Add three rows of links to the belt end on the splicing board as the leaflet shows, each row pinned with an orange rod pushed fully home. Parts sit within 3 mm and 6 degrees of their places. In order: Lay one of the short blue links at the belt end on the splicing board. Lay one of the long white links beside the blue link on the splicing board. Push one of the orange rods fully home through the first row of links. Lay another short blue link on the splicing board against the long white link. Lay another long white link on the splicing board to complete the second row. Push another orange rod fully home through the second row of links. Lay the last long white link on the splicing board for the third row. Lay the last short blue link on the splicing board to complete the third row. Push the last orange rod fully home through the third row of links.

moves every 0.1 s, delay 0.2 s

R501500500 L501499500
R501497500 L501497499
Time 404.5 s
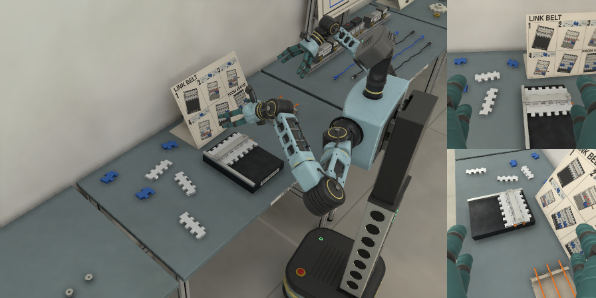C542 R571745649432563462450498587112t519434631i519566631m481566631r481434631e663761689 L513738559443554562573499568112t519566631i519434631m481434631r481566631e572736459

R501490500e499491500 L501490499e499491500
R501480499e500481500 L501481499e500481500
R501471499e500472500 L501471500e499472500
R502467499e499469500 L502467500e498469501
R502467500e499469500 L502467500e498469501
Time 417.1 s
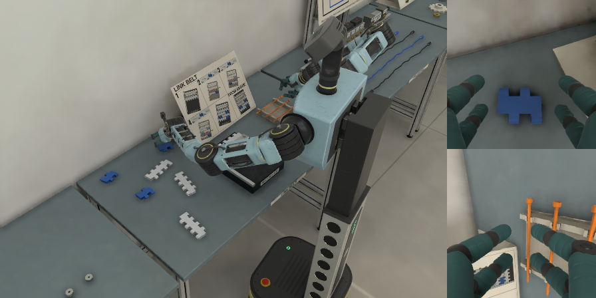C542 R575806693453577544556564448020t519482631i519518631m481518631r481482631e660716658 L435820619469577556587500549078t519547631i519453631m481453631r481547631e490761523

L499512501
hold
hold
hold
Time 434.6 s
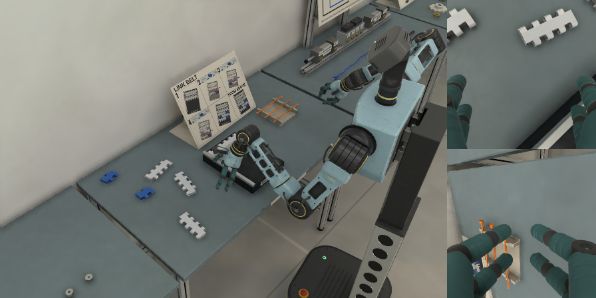C542 R620806679453577544556564448020t519482631i519518631m481518631r481482631e705716643 L496804547457590501486492599112t519566631i519434631m481434631r481566631e570793502

L464510445500475493500e477489497
L465513445499476493500e476487496
L466516447499477493500e476486496
L470516453500479494500e478486496
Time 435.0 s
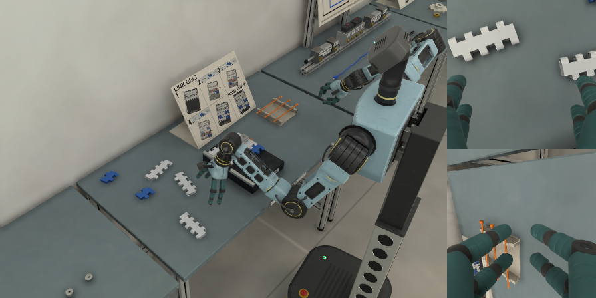C542 R620806679453577544556564448020t519482631i519518631m481518631r481482631e705716643 L485806530465593491460494591112t519566631i519434631m481434631r481566631e563790502

L474515460500482495500
L480513468500486497500
L485510475500489498500
L491507484
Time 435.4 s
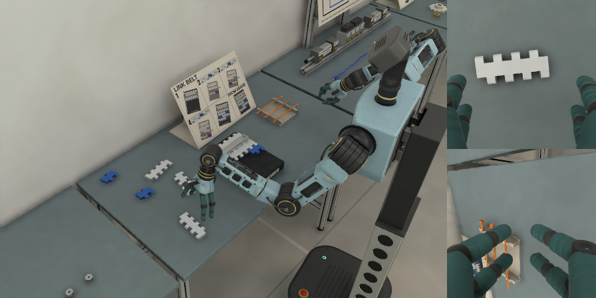C542 R620806679453577544556564448020t519482631i519518631m481518631r481482631e705716643 L475812515476596483439498579112t519566631i519434631m481434631r481566631e556786500

hold
hold
hold
hold
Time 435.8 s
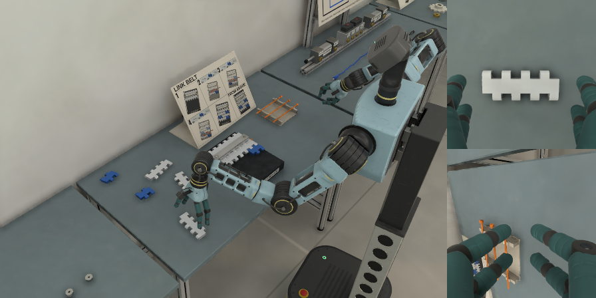C542 R620806678453577544556564448020t519482631i519518631m481518631r481482631e705716643 L471814508480596481432500573112t519566631i519434631m481434631r481566631e553784500

hold
Lt500505498i500496498m500495498r500504498
Lt500514493i500486493m500486493r500514493
Lt500523486i500477486m500477486r500523486
Lt500523484i500476484m500476484r500524484
Li500483487m500483487r500517487
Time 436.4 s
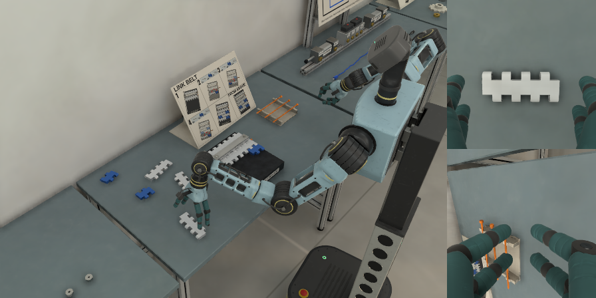C542 R620806679453577544556564448020t519482631i519518631m481518631r481482631e705716643 L471814508479596481432500573112t519571629i519430629m481430630r481570629e553784500

hold
Lm500496496r500504496
Lt500501499
L500501499t500494504i500506504m500506504r500493505
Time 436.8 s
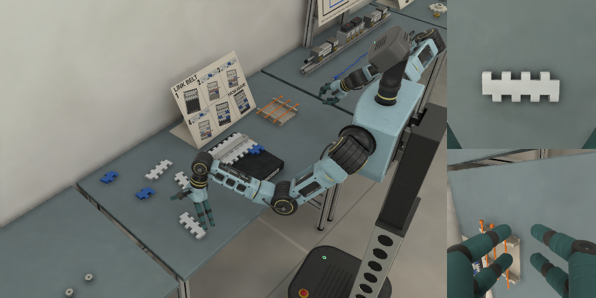C542 R620806679453577544556564448020t519482631i519518631m481518631r481482631e705716643 L471814508479596481432500573112t519594614i519407614m481407615r481593614e553784500

L498509497t500487508i500513508m500513508r500487508
L496519495t500487508i500513509r500487509
L493530492t500494503i500506503m500510506r500494503
L492536491500499500500t500496503i500505503m500504502r500495503
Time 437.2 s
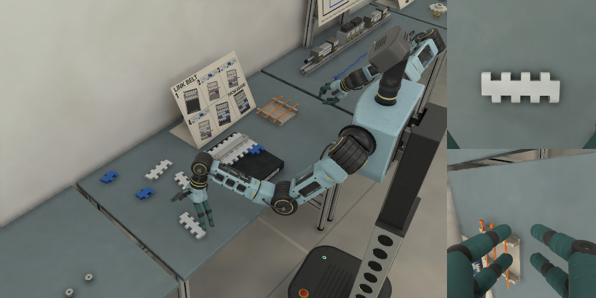C542 R620806679453577544556564448020t519482631i519518631m481518631r481482631e705716643 L471816508480596481432500573112t519585619i519414619m481413619r481586619e553784500

L492534492t500497502i500502501m500502501r500498501
L494527493500500500500t500489506i500514507m500513506r500487507
L497517496t500496502i500505503m500506504r500494503
Lt500501499i500500501m500499500r500501500
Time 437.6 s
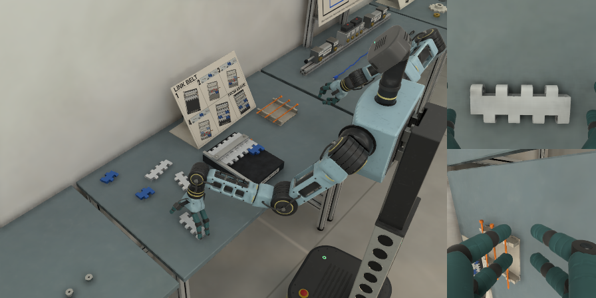C542 R620806679453577544556564448020t519482631i519518631m481518631r481482631e705716643 L468826506480596481431500573112t519579623i519419622m481420622r481580622e553784499

Li500495498m500495498
hold
Lr500502499
Lt500501500m500499499
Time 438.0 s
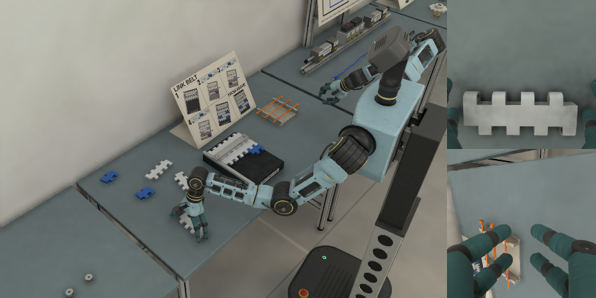C542 R620806679453577544556564448020t519482631i519518631m481518631r481482631e705716643 L468829505480596481432500573112t519578623i519422624m481422624r481578624e553783499

Lt500497503i500508505m500508505r500492505
Lt500490507i500514508m500514508r500486508
Lt500488507i500514507m500513507r500486507
Lt500487506i500513504m500507503r500487504
Lt500488503i500511501m500499499r500499500
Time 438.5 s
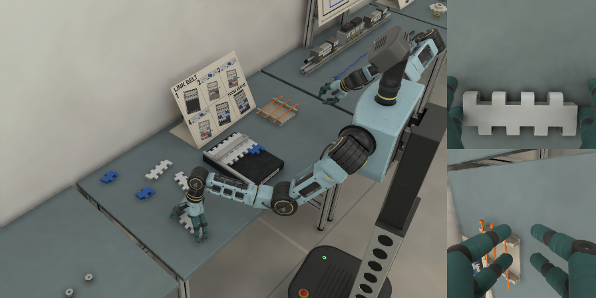C542 R620806679453577544556564448020t519482631i519518631m481518631r481482631e705716643 L468829505480596481432500573112t519573627i519429629m481428628r481572628e553784499

Lt500498500i500505502m500506502r500495502
Lt500494502i500516505m500521507r500482506
Lt500484504i500532505m500538509r500464508
Lt500474505i500545501m500550507r500451506
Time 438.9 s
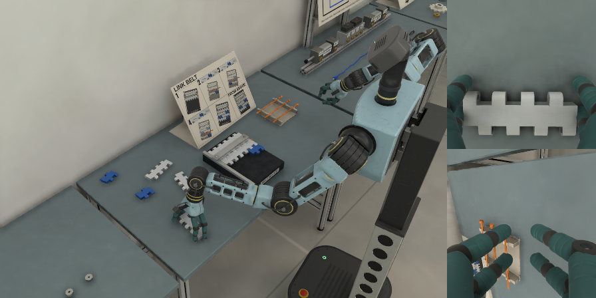C542 R620806679453577544556564448020t519482631i519518631m481518631r481482631e705716643 L468829505480596481432500573106t519562631i519440632m481428628r481570628e553784499

Lt500478503i500537498m500550506r500451506
hold
Lt500518496i500464496m500514503r500488502
Lt500521495m500516502r500486502
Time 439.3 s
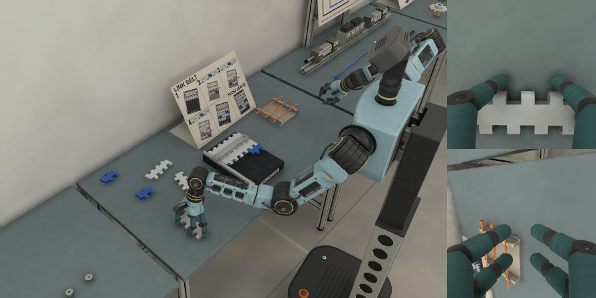C542 R620806679453577544556564448020t519482631i519518631m481518631r481482631e705716643 L468829505480596481432500573041t519538636i519481635m481430629r481569629e553783499

Lm500519503r500483502
L501499499m500522503r500480503
L501493499m500523504r500477504
L502486500m500525505r500475505
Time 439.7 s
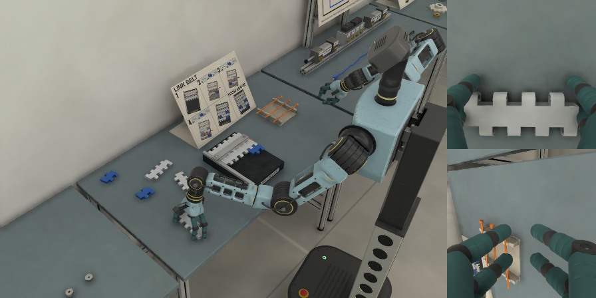C542 R620806679453577544556564448020t519482631i519518631m481518631r481482631e705716643 L468830505480596481432500573095t519557631i519446633m481431627r481570627e553784499

L504478502m500527505r500473505
L506474505m500530506r500471506
L507476505m500532506r500468506
L506482504m500534507r500466507
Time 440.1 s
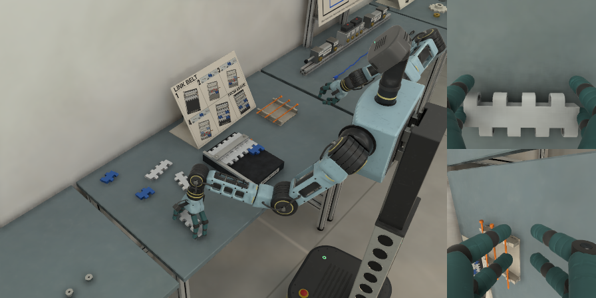C542 R620806678453577544556564448020t519482631i519518631m481518631r481482631e705716643 L468825506480596481432500573100t519558631i519442632m481431626r481569626e553784499

L504489502m500536507r500464507
Lm500539507r500462507
Lm500541506r500460506
Lm500543506r500457506
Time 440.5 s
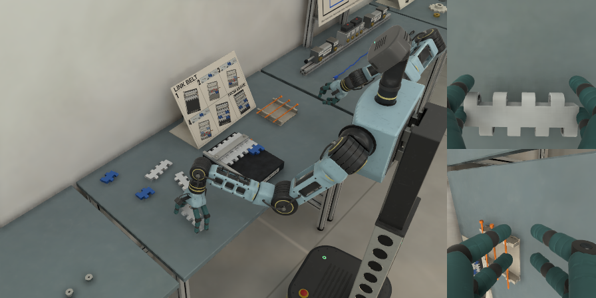C542 R620806679453577544556564448020t519482631i519518631m481518631r481482631e705716643 L470820507480596481432500573100t519558631i519442631m481431627r481569627e554784500

Lm500545506r500455506
Lm500547505r500453505
L501498500m500550505r500451505
L506495504500503500500m500552504r500449504e502502497
L511490511500507500500m500554503r500447503
L521484522500514500500m500555502r500446503
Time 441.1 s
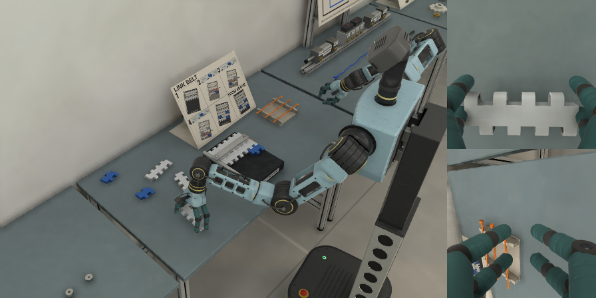C542 R620806679453577544556564448020t519482631i519518631m481518631r481482631e705716643 L470819507480596481432500573100t519558631i519442631m481431628r481569627e553784500

L529479532500520500500r500445503
L536478539500524500500
L539479542500526499500
L540483543500527499500e517510502
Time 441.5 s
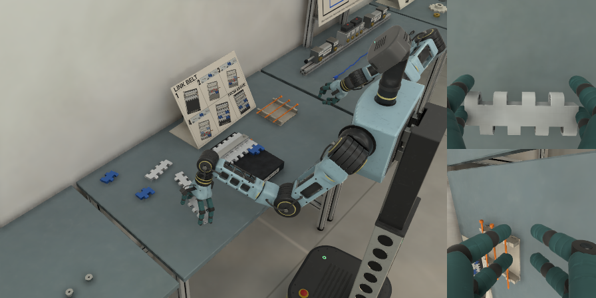C542 R620806678453577544556564448020t519482631i519518631m481518631r481482631e705716643 L476814515477596484443500582100t519558631i519442631m481432628r481569627e557786500

L540486544500527499500e516509502
L540490544500527499500e516508502
L540493544501527499500e515507504
L540496544501527499500e515507504
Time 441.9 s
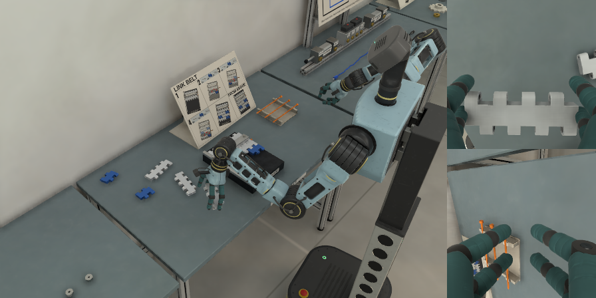C542 R620806679453577544556564448020t519482631i519518631m481518631r481482631e705716643 L488809529473596490469501595100t519558631i519442631m481431628r481569628e563790500

L541498544501528499500
L540500544501528499500
L540500544500528499500
L540501544500528499500
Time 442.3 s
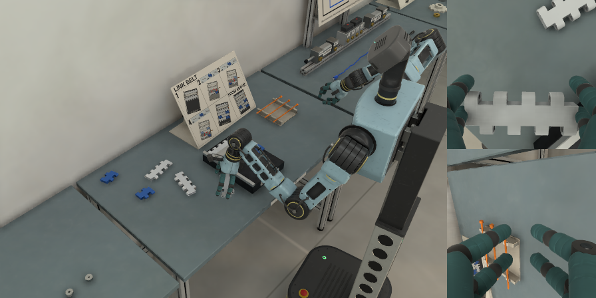C542 R620806679453577544556564448020t519482631i519518631m481518631r481482631e705716643 L500808543471596499499501600100t519558631i519442631m481431628r481568628e568792501

L540501544501528499500
L540502544501527499500e507501507
L540502544501527499500
L539503543501527499500
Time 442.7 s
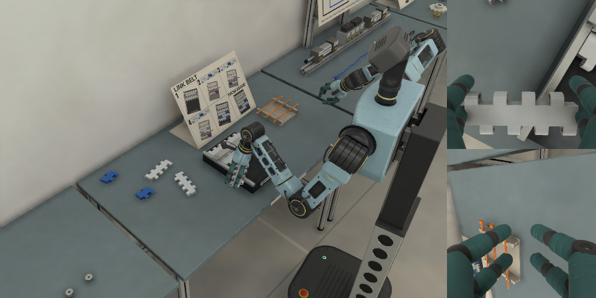C542 R620806679453577544556564448020t519482631i519518631m481518631r481482631e705716643 L513808557473596507528501596100t519558631i519442631m481431628r481568628e571793504

L538504541501526499500
L534505537501524499500
L529507532501520500500
L521515523501515500500
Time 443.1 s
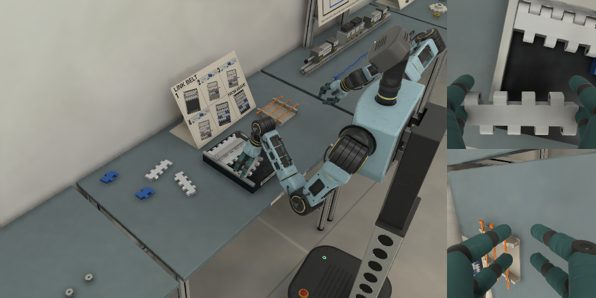C542 R620806679453577544556564448020t519482631i519518631m481518631r481482631e705716643 L525809571477596514554501584100t519558631i519442631m481432628r481568628e573793506

L514522515501510500500
L508524507
L505522503
L502515500500501500500
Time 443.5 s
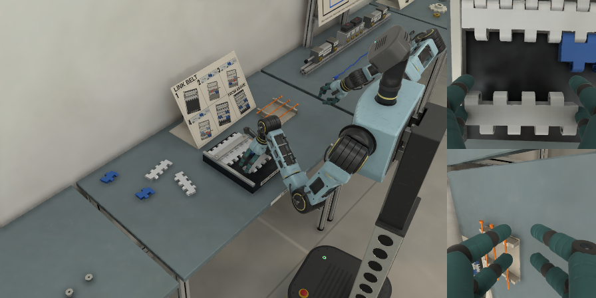C542 R620806679453577544556564448020t519482631i519518631m481518631r481482631e705716643 L532814579479596518567501574100t519558631i519442631m481432628r481568628e575794508

hold
hold
hold
hold
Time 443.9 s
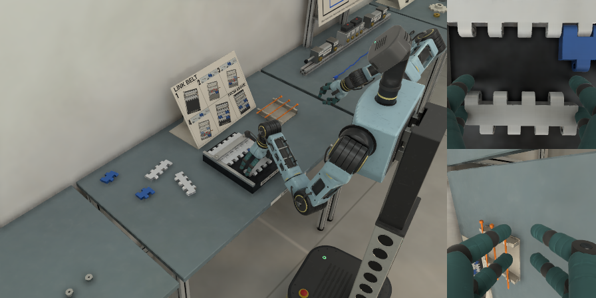C542 R620806679453577544556564448020t519482631i519518631m481518631r481482631e705716643 L532819580479596518568501573100t519558631i519442631m481432628r481568628e577794507

Lt500506500i500493499m500549507r500451507
Lt500518494i500482493m500535508r500465508
Lt500524490i500476489m500524507r500476507
Lm500522506r500479506
Lt500510494m500519505r500482505
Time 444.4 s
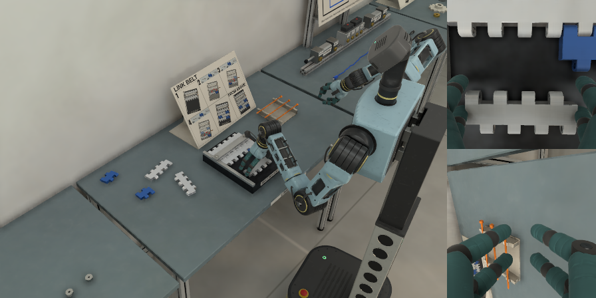C542 R620806679453577544556564448020t519482631i519518631m481518631r481482631e705716643 L532819580479596518568501573112t519569628i519432629m481431629r481569629e577794507

Lm500516505r500485505
Lm500513504r500488504
Lm500510503r500490503
Lm500507502r500493502
Lm500504501r500496501
Lm500502500r500499500
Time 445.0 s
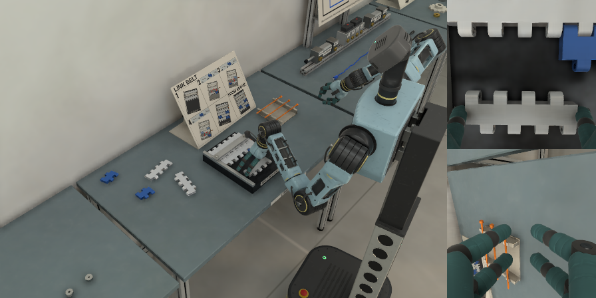C542 R620806679453577544556564448020t519482631i519518631m481518631r481482631e705716643 L532819580479596518568501573112t519583620i519417621m481430628r481570628e577794507

Lm500499499r500501499
Lm500497498r500503498
Lm500495497r500505497
Lm500492496r500508496
L500499498501500502500m500491495r500509495
L500498498503501505500m500492496r500508496
L499497498504501509500m500493496r500505497e501503487
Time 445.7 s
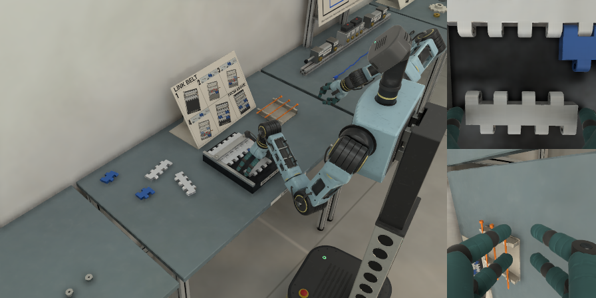C542 R620806679453577544556564448020t519482631i519518631m481518631r481482631e705716643 L532819580479596518568501573112t519583620i519417621m481425625r481575625e577794507

L498497497505501512500m500492495
L497496497505501513500m500491494
L496496496505501514500m500489493
L496496496504501512500m500487492
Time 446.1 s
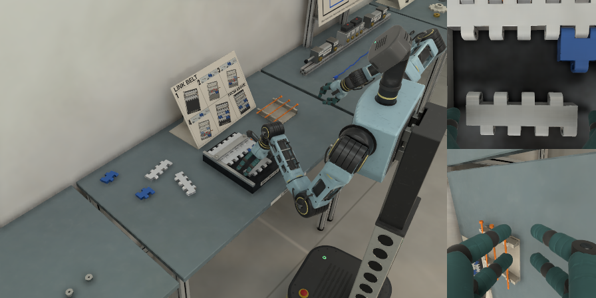C542 R620806679453577544556564448020t519482631i519518631m481518631r481482631e705716643 L532818580472594522569503573112t519583620i519417621m481423624r481582621e578795504

L497497496504501510500m500495497
L495498494503501507500m500499500
L492499491m500501501
L489500488m500502501
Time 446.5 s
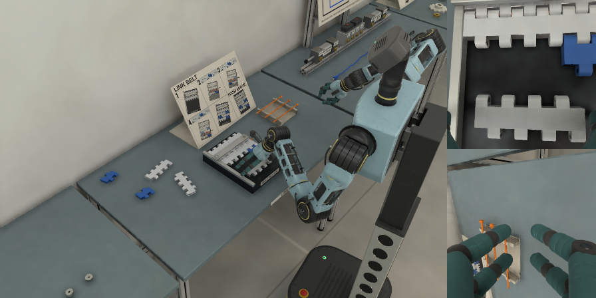C542 R620806678453577544556564448020t519482631i519518631m481518631r481482631e705716643 L530817579461588526568509572112t519583620i519417621m481415619r481583621e579796498

L488500486500500501500
L490500488
L492499490
hold
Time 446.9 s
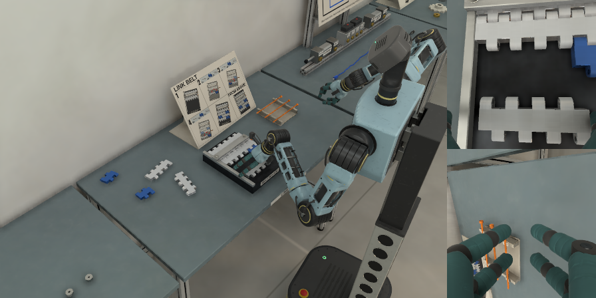C542 R620806679453577544556564448020t519482631i519518631m481518631r481482631e705716643 L528817577458586528569510572112t519583620i519417621m481417620r481583620e579796495

hold
L503500498
L508499499
L516498496
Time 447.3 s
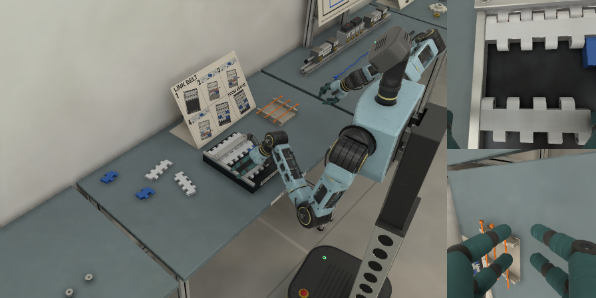C542 R620806679453577544556564448020t519482631i519518631m481518631r481482631e705716643 L526817575457586528568511572112t519583620i519417621m481417620r481584620e578796493

L522496493e509501491
L527495490e511501488
L527494488500499500500e511501488
L524495489
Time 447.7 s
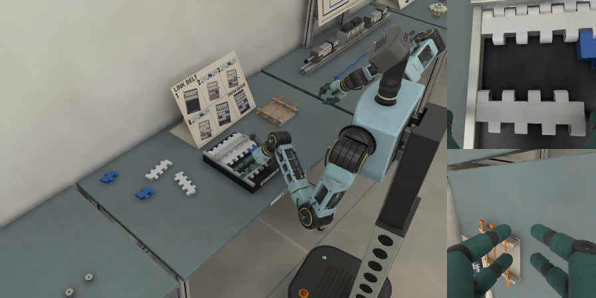C542 R620806679453577544556564448020t519482631i519518631m481518631r481482631e705716643 L529816574457586528568511572112t519583620i519417621m481417620r481583620e580797492

L518496491
hold
hold
hold
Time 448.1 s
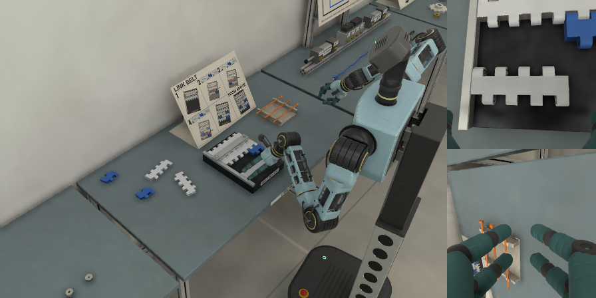C542 R620806679453577544556564448020t519482631i519518631m481518631r481482631e705716643 L537815571457586528568511573112t519583620i519417621m481417620r481583620e584797489

hold
Lt500495503i500506504m500506504r500494504
Lt500489507i500512508m500512508r500488508
Lt500489507m500512508
Lt500487508i500513508m500513508r500487508
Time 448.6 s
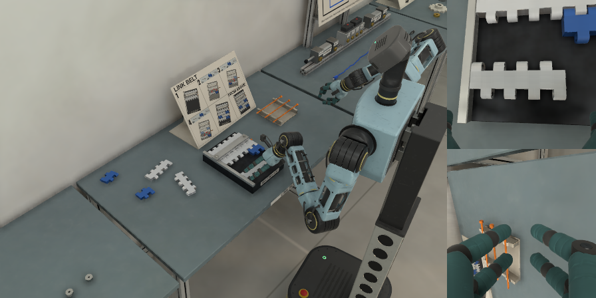C542 R620806679453577544556564448020t519482631i519518631m481518631r481482631e705716643 L538815570457586527568511573112t519583621i519418621m481418621r481583621e584797488

Lt500488505i500513505m500512505r500487505
Lt500488503i500513503m500513503r500487503
Lt500489501i500512501m500511501r500489501
Lt500488500i500512500m500512500r500487500
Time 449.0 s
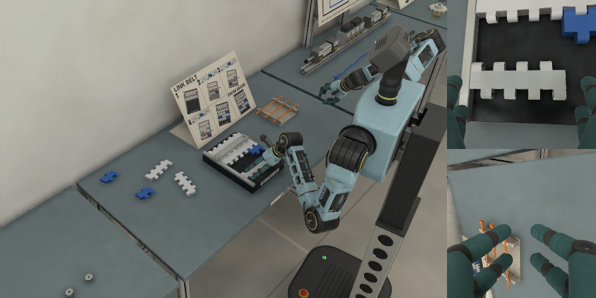C542 R620806679453577544556564448020t519482631i519518631m481518631r481482631e705716643 L538815570457586527568511573112t519568630i519432630m481432630r481568630e584797488

Lt500488500i500511500m500512500r500488500
Lt500497501i500504501m500504501r500495501
Lt500488501i500519501m500519501r500481501
Lt500497500i500504500m500504500r500495500
